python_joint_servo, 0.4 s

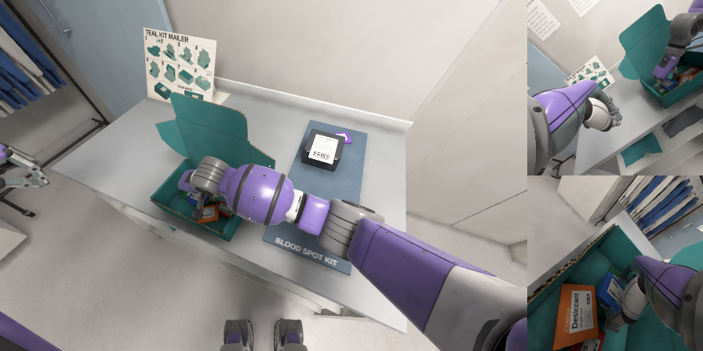R joints 60 -2 -71 81 23 -60 4, 433 196 836, 19 -8 -98, 41 91 0, 33, tips 15 14 114, 15 79 114, 6 45 63, -10 43 56. L joints -3 50 52 108 88 -83 -36, 349 467 1034, 16 -8 -98, -88 44 -18, 0, tips 14 -46 123, 21 -51 124, 5 -47 123, -10 -43 56. Torso joints 482. Base. Head 0 54. Camera 132 0 1362, 58 0 -81, 0 -100 0
right.servo_j([1.049, -0.030, -1.247, 1.410, 0.406, -1.047, 0.074])
right.gripper.move(0.033)
right.move_thumb(0.015, 0.014, 0.114)
right.move_index(0.015, 0.079, 0.114)
right.move_middle(0.006, 0.045, 0.063)
right.move_ring(-0.010, 0.043, 0.056)
left.servo_j([-0.050, 0.877, 0.913, 1.891, 1.539, -1.446, -0.635])
left.gripper.move(0.000)
left.move_thumb(0.014, -0.046, 0.123)
left.move_index(0.021, -0.051, 0.124)
left.move_middle(0.005, -0.047, 0.123)
left.move_ring(-0.010, -0.043, 0.056)
torso.move(0.482)
base.move(0.000, 0.000, 0.000)
head.move(0.001, 0.951)

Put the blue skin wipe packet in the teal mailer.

right.servo_j([1.051, -0.029, -1.245, 1.425, 0.406, -1.063, 0.078])
right.gripper.move(0.031)
right.move_thumb(0.015, 0.014, 0.115)
right.move_index(0.015, 0.079, 0.115)
right.move_middle(0.006, 0.044, 0.063)
left.servo_j([-0.050, 0.877, 0.915, 1.892, 1.540, -1.447, -0.634])
left.move_thumb(0.021, -0.082, 0.100)
left.move_index(0.019, -0.035, 0.116)
left.move_middle(0.004, -0.032, 0.113)
left.move_ring(-0.010, -0.042, 0.056)
head.move(0.003, 0.950)
